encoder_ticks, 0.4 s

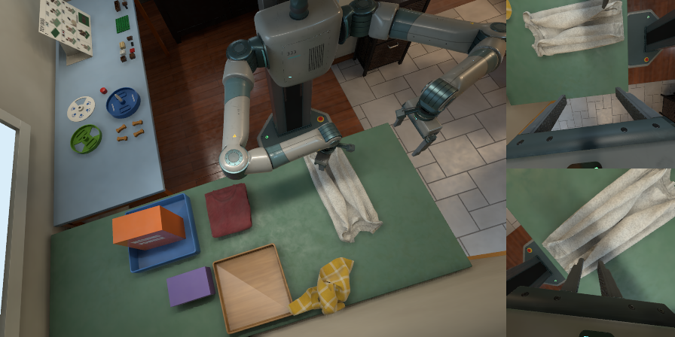R joints 87 23 -96 119 84 -85 48, 476 -41 103, -1 0 -100, 75 -66 -1, 34. L joints 95 47 -80 114 99 -101 -20, 541 239 265, 0 0 -100, -100 -3 0, 120. Torso joints 686. Base. Camera 898 -292 1244, -40 -4 -91, 27 95 -16
3038,2313,955,3401,3006,1082,2589,34,3131,2583,1140,3345,3172,894,1817,120,686,0,0,2048

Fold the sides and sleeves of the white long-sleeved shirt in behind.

3031,2297,966,3313,3008,1078,2716,34,3131,2583,1140,3345,3172,894,1817,120,686,0,0,2048
